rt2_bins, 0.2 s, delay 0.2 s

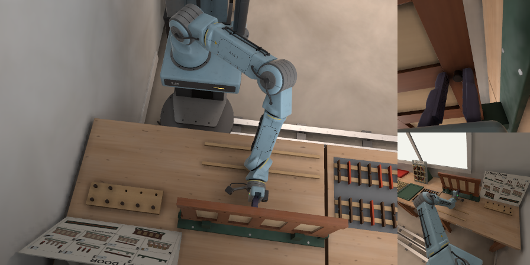R 686 304 76, 100 -1 -2, -2 -1 -100, 21. Base. Camera 940 180 1287, -40 -8 -91, -14 99 -2

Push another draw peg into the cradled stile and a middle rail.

0 126 128 126 128 128 128 179 128 128 128
